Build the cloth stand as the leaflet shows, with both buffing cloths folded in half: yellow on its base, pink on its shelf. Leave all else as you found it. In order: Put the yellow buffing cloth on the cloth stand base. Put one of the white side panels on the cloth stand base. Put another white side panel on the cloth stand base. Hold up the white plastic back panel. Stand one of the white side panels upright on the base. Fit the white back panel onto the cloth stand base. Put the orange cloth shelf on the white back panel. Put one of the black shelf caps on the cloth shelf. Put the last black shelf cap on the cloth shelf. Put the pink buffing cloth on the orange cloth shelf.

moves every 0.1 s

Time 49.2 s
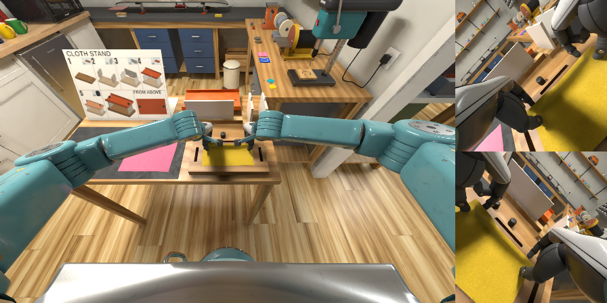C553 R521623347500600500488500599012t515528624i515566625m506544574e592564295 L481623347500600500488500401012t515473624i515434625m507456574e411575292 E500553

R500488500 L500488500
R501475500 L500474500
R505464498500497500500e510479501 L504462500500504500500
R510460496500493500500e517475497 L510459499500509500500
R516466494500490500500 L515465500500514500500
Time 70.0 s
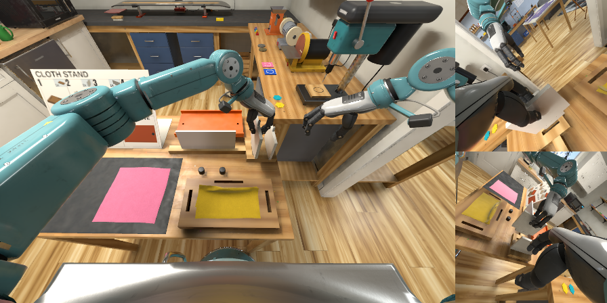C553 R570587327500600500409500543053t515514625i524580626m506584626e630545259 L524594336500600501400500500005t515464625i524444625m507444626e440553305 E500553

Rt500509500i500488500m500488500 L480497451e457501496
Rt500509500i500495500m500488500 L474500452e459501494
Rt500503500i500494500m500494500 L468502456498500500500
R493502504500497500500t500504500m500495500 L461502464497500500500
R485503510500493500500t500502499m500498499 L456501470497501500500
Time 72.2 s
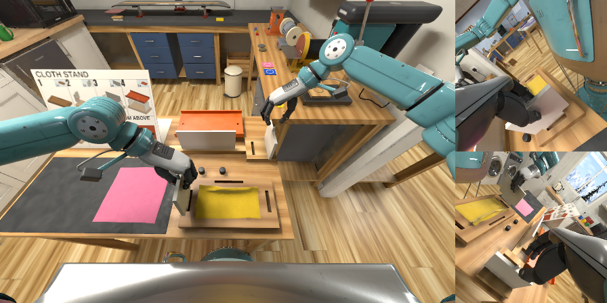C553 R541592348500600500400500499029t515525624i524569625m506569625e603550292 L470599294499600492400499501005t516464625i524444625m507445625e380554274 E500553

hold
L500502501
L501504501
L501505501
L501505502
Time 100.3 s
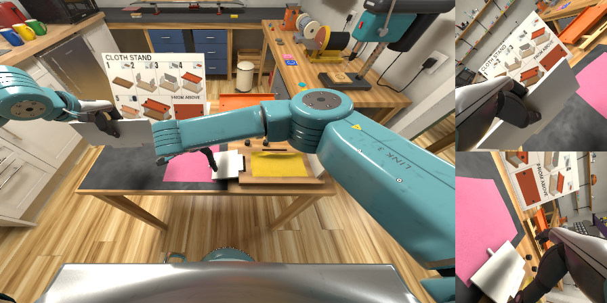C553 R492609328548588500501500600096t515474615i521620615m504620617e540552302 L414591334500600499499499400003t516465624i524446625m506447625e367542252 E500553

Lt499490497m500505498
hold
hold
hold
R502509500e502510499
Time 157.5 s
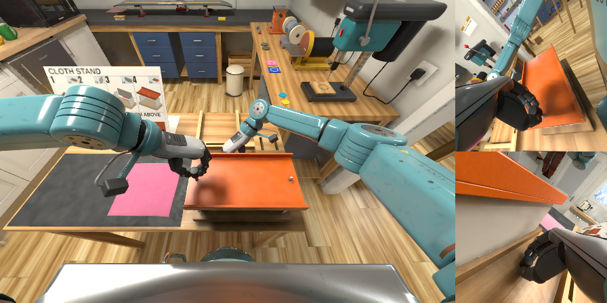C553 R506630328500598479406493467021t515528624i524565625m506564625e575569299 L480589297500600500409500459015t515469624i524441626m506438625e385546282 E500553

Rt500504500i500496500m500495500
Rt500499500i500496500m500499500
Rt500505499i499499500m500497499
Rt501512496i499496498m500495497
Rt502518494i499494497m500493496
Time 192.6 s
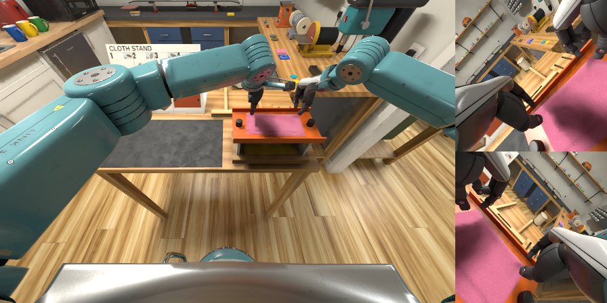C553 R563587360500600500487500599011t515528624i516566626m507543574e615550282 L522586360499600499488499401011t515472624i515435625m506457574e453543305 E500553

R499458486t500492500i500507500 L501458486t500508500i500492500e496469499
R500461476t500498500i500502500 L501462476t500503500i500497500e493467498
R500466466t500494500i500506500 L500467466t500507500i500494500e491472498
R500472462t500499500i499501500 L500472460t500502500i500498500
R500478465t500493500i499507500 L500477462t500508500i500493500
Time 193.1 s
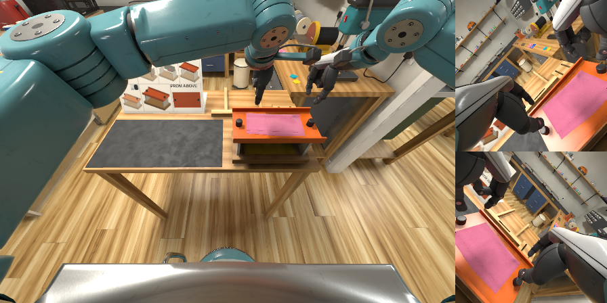C553 R563567346500600501487499599020t515522625i516572626m507543574e620542277 L523567346499600500488500401021t515479624i515428625m506457575e449528304 E500553

R500483471t500498500i500501500e509490488 L500481469t500502500i500498500
R500489479t500494500i500506500e506491491 L500487478t500507500i500494500
R500493487t500490500i500510500 L500492487t500510500i500490500
R499497494499500500500t500485500i500515500 L501497494t500515500i500485500
Rt500482500i500517500 Lt500517500i500483500
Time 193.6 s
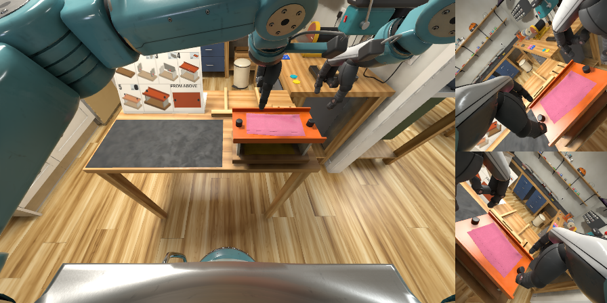C553 R563562336500600500488500599037t515511625i515583626m507543574e623539273 L523561335499600500488500401039t515490624i515416626m506457575e447524303 E500553

Rt500482500i500515500 Lt500516500i500483499
Rt500487500i500512500 Lt500512500i500489500
Ri500507499
hold
hold
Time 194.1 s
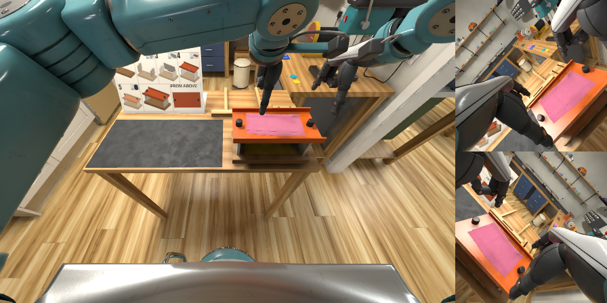C553 R563562336500600500487500599063t515493625i515598626m507543574e623539273 L523561335499600499488499401065t515508624i515399625m506457575e447524303 E500553

hold
hold
hold
hold
hold
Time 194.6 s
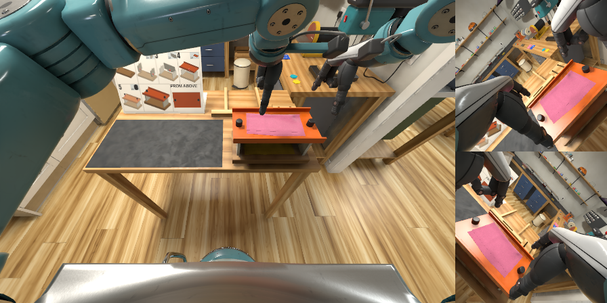C553 R563562336500600500487500599063t515493625i515598626m507543574e623539273 L523561335499600499488499401065t515508624i515399625m506457575e447524303 E500553

hold
hold
hold
hold
hold
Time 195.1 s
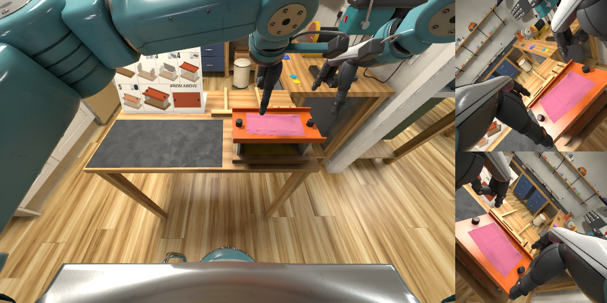C553 R563562336500600500487500599063t515493625i515598626m507543574e623539273 L523561335499600499488499401065t515508624i515399625m506457575e447524303 E500553

done
